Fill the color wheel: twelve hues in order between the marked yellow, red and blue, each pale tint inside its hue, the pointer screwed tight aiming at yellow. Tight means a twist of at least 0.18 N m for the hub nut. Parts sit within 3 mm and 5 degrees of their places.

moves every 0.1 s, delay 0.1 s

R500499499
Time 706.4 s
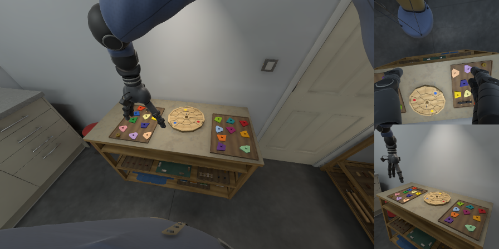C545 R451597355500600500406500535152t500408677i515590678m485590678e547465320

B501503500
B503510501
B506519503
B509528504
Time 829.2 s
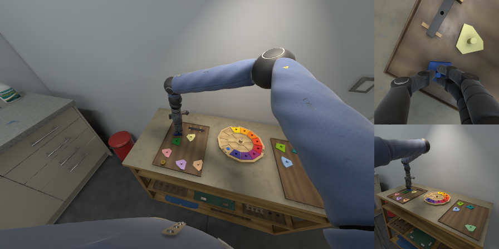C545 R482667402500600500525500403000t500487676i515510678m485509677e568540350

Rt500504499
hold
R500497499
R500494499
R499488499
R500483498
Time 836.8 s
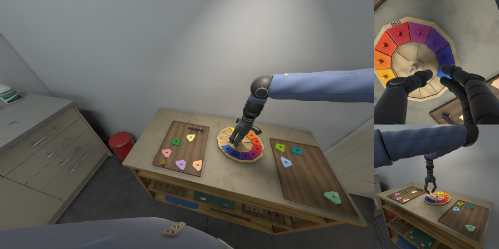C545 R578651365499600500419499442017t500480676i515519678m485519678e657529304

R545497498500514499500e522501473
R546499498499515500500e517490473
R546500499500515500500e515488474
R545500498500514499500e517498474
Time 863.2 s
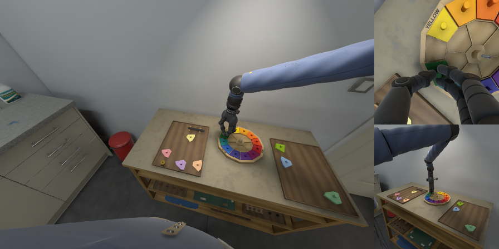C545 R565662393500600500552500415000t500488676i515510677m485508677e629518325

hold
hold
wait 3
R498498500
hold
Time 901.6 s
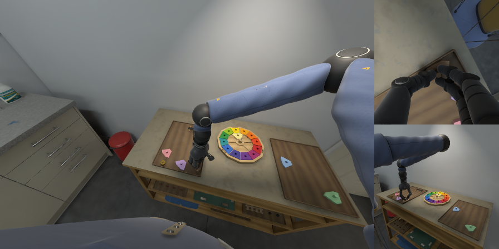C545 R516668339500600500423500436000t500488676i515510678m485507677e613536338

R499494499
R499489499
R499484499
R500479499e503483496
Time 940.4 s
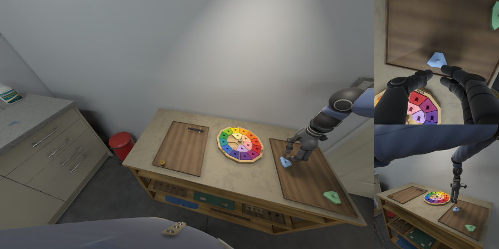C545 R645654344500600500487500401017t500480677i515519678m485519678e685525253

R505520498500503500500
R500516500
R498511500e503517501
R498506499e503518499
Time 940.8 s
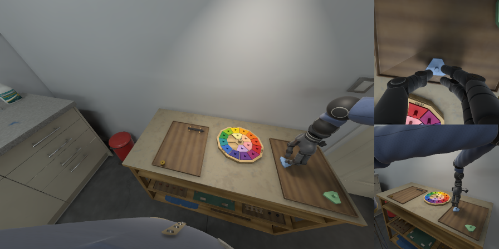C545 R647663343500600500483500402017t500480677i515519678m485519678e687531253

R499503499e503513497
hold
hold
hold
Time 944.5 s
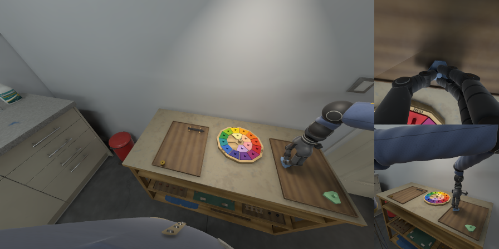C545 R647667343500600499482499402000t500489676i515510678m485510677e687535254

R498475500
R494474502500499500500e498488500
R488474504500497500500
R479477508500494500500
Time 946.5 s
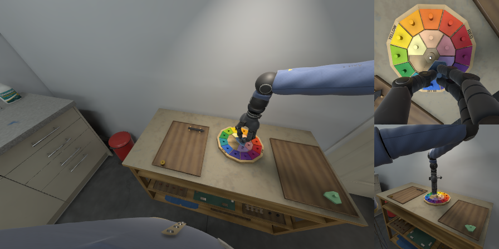C545 R580651372501600500548499412000t500489676i515510678m485510677e653522307

R490519503500498500500
R496516501501499501500
R498513499
R498508499
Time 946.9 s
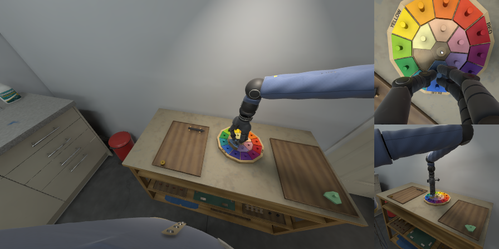C545 R576658373500600499551499414000t500489676i515510678m485510677e651527310

R498504500
hold
hold
hold
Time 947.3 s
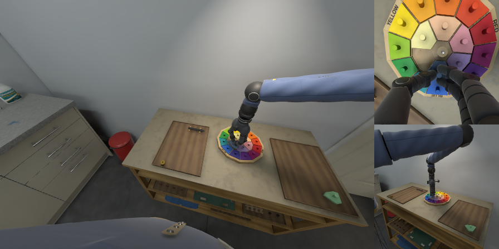C545 R576661373500600500551500414000t500489676i515510678m485510677e651529311

R499499499
R499499499
R499499498
hold
R499499499
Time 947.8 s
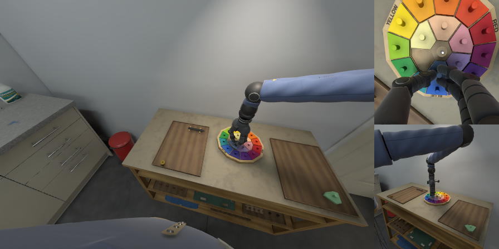C545 R576661373500600500551500414000t500489676i515510678m485510677e651529310

Re498498502
hold
hold
R499500499
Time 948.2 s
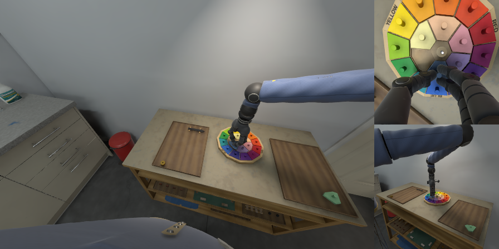C545 R576662373500600500551500414000t500489676i515510678m485510677e651529311

R498500499
R498502498
R498502498
R498502499
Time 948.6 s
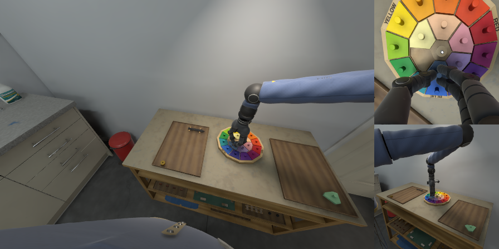C545 R576663373500600500551500414000t500489676i515510678m485510677e651529311

R498502499
R499503499
R499503499
R499502500
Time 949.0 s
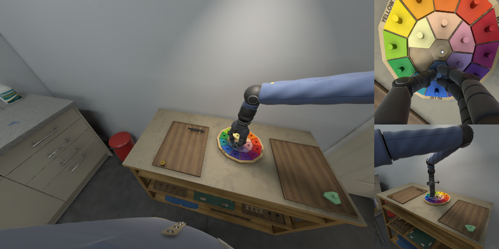C545 R576665373500600500551500414000t500489676i515510678m485510677e651530311

R499502499
R499501499
hold
hold
R499499499
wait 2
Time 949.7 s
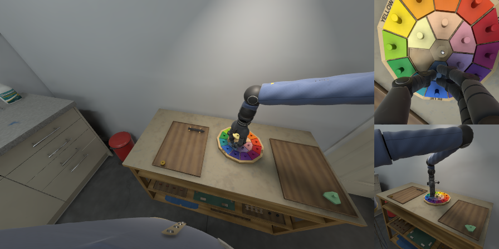C545 R576665373500600500551500414000t500489676i515509677m485510677e651531311

hold
Ri500498499
Rt500499500i500502500m500502501
Rt500494500i500507500m500507501
Rt500491501i500509501m500509501
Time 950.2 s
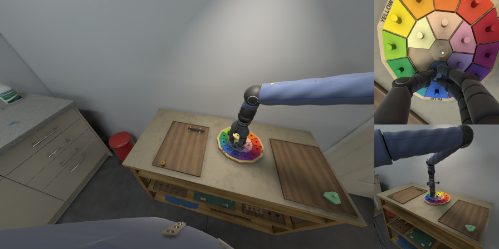C545 R576666373500600500551500414000t500488676i515511677m485511677e651531311

Rt500492501i500508501m500508501
Rm500504500
Ri500502500
hold
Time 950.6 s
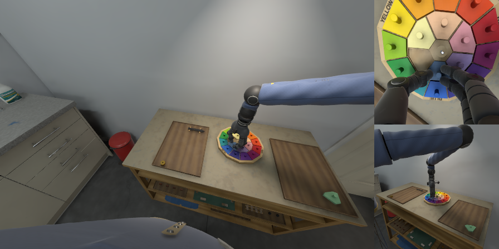C545 R576665373500600500551500414017t500480677i515519678m485519678e651531311

R498498500t500499500
R498497499
R498494499
R499489499
R500483499
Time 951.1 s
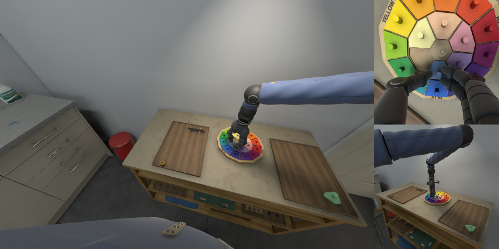C545 R576664373500600500551500414018t500479677i515519678m485519678e651530311

R502479497t500501500
R507478494500503499500
R516479487500507499500
R524483481500510500500
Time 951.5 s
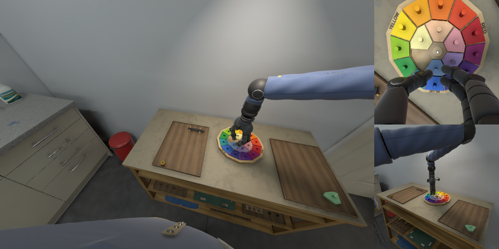C545 R579655371501600501548500412017t500480677i515519678m485519678e653526308

R531488477499511500500e525495470
R533492475499513500500e526497467
R534494474500514500500e527501465
R534496473500514500500e527503463
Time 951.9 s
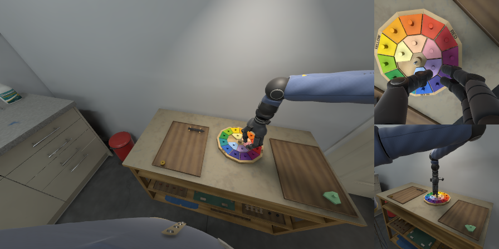C545 R592651361500600500531500405017t500480677i515519678m485519678e663523295

R534497473499514500500
R535499473499515499500
R536499472500515499500
R537499471500515500500e522506457
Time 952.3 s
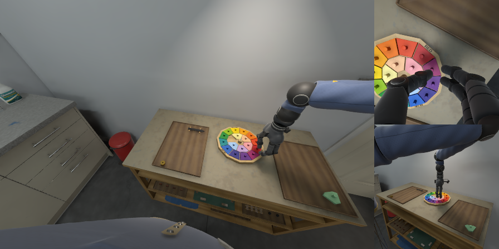C545 R608651349500600500510500400017t500480677i515519678m485519678e675524278

R537498471499514500500
R536497472499514499500
R535498472500515499500
R536498471500515499500e516508454
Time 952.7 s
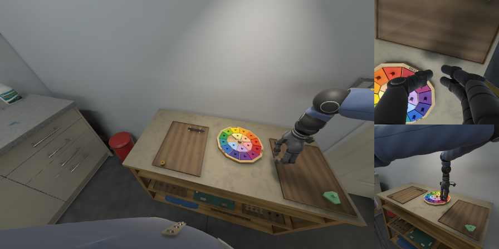C545 R625650337500600500488500401017t500480677i515519678m485519678e684527259

R537498471499514500500e514507454
R537498471499514500500e512509454
R537498472500515499500e510511454
R537499472500515499500e509512454
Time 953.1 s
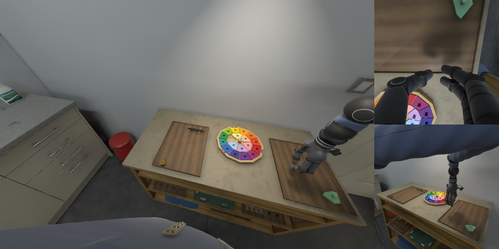C545 R641650325500600500466500406017t500480677i515519678m485519678e690530238

R538499472499515499500e508512455
R538499472499515499500e505513457
R535500473500514499500e503514458
R534500473500514500500e502514459
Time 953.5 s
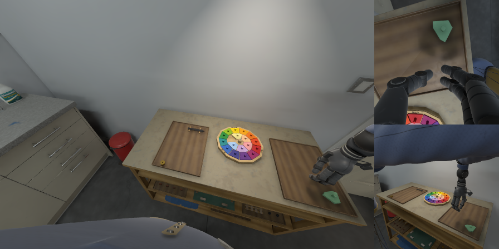C545 R658650313500600500446500416017t500480677i515519678m485519678e693535218

R534501473499514500500
R533504474499513499500
R532507477500512499500
R526511481500510499500
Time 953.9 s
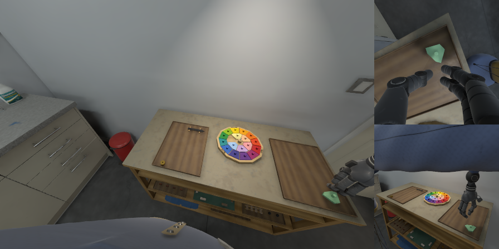C545 R675653301499600500428500430017t500480677i515519678m485519678e694543198

R517516488500507499500
R507517495500504499500
R502515499
R499512500
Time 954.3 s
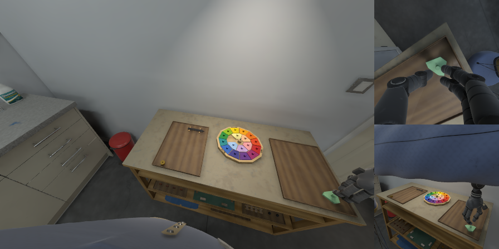C545 R680660298500600500423500436017t500480677i515519678m485519678e693546195

R498507499
R498503498
hold
hold
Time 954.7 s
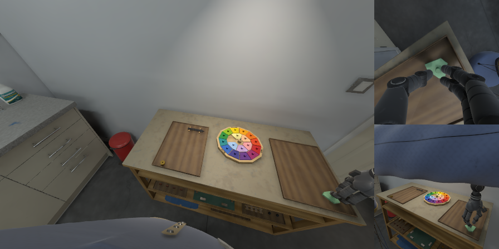C545 R680663298500600500423500436017t500480677i515519678m485519678e694547195

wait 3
R498498500
hold
hold
R499498500
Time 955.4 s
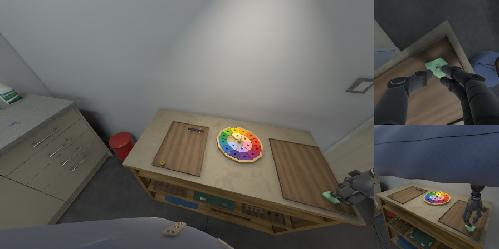C545 R680663298500600500423500436017t500480677i515519678m485519678e694547196

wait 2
R499502498
R499506497
R499509497e500499501
R498509498
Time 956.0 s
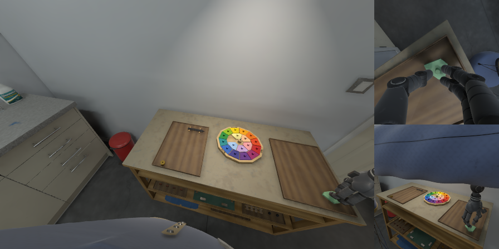C545 R680665297500600500423500436017t500480677i515519678m485519678e694547196

R498507499500500500500
R499506499
R499503500
R499501499
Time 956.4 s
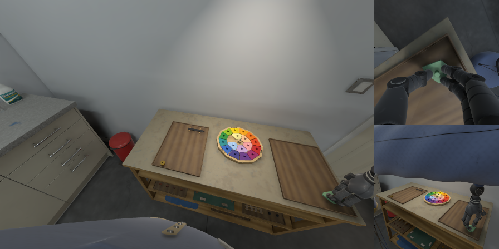C545 R680670297500600500423500436016t500480677i515519678m485519678e694547197

Rt500499500
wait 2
Rt500505500i500495500m500495500
hold
Ri500495500
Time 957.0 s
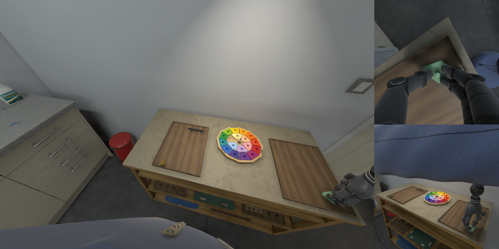C545 R680670297500600500423500436015t500481677i515519678m485518678e694547197

R498500499t500505500i500495500m500495500
Rt500505500i500495500m500495500
Rt500499500i500495500m500495500
Rt500498500i500495500m500495500
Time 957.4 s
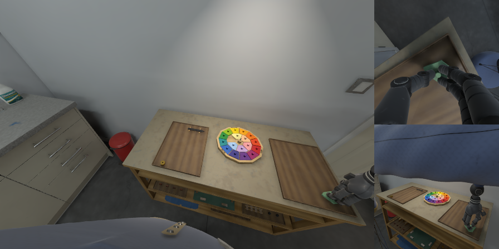C545 R680670297500600500423500436003t500486677i515512678m485512678e694547197

Rt500502499i500499499m500499499
Rt500506499i500498499m500498499
Rt500507498i500498498
Rm500498499
R499499498i500497499
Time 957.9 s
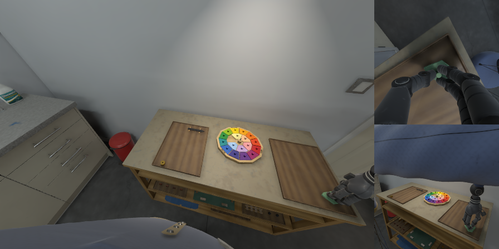C545 R680670297500600500423500436000t500488676i515510678m485510678e694547197

R499496498
R499492499
R499487500
R498482500
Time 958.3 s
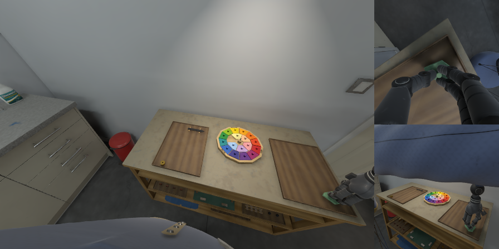C545 R680668297500600500423500436000t500489676i515510678m485510678e694547196

R498477500
R495474503
R489474508499498500500
R482477514499496500500
